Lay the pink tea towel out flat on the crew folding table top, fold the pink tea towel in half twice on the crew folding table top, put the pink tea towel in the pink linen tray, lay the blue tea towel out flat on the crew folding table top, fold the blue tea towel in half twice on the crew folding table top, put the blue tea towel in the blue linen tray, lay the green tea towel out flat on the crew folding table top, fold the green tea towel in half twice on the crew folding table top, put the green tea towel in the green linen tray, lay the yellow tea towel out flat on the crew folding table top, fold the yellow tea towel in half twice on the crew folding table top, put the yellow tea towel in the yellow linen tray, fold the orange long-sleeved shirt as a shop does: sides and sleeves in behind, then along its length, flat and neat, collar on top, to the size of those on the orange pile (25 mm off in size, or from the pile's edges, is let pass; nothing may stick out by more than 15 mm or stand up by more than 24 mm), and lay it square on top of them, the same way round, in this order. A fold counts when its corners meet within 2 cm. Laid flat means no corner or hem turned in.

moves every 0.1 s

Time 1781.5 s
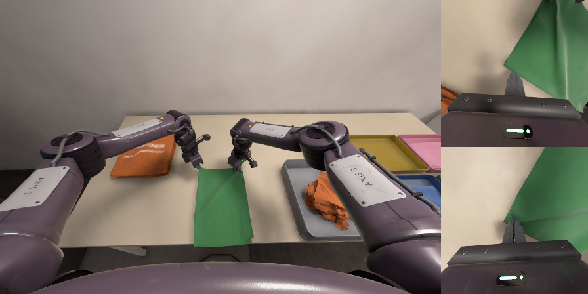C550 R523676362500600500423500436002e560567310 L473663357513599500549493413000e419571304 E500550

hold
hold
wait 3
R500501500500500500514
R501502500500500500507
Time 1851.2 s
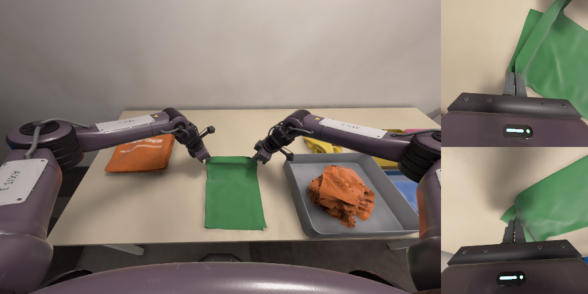C550 R538652360466593513458498409002e604559294 L487651361534593515543498410002e412561303 E500550

hold
R500502500499501499500 L499501500499499501500
R500503502498503498500 L499504503499497503500
R500506505497505495500 L500508507498495505500
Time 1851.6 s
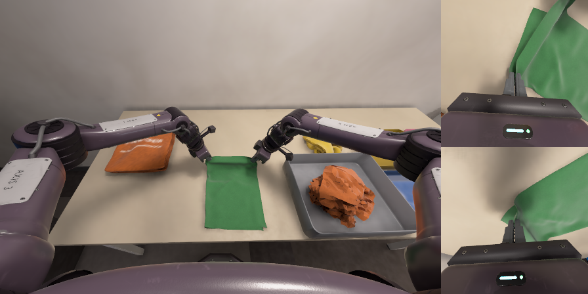C550 R538653361468594512455497411002e603559296 L487652363531594514546498411002e413562304 E500550

R499509509495507493500 L500512509496492508500
R499510511494509493500 L499515511495490509500
R499510511493510492500 L499515512495489510500
R499510509493510492500 L500514511495490510500
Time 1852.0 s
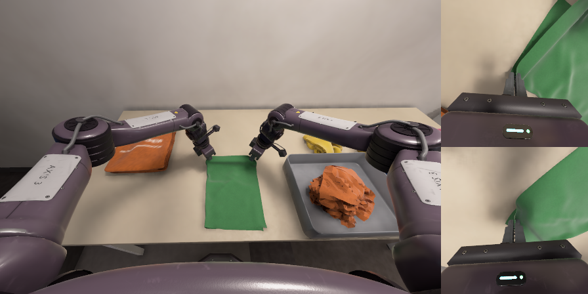C550 R538657365480598506443494418002e592561302 L487659368516598510559499419002e427563308 E500550

R499509508494509493500 L500513510496490509500
R499508505496508494500 L500513508498491508500
R498507502497506496500 L500511505500493507500
R497506500497505497500 L500509503502495505500
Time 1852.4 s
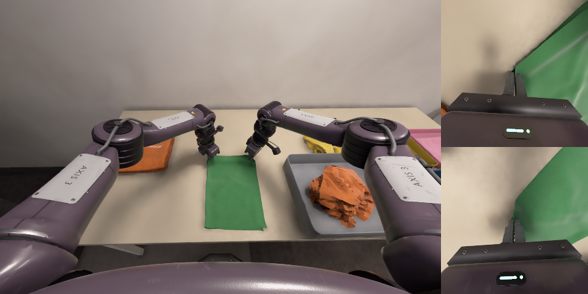C550 R537660368488599502434493425002e581562307 L487664371504600508568503427002e443566310 E500550

R498506499497504498500 L499507502502495504500
R498504499 L499505501502496503500
R499503499500501499500 L499503500501498502500
L500502499
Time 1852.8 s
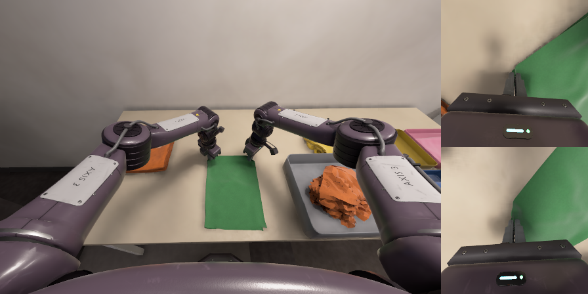C550 R537662368490600500432493427002e577564308 L487666372500599510571507430002e447568310 E500550

hold
R500500499
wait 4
R499501499
R497501498
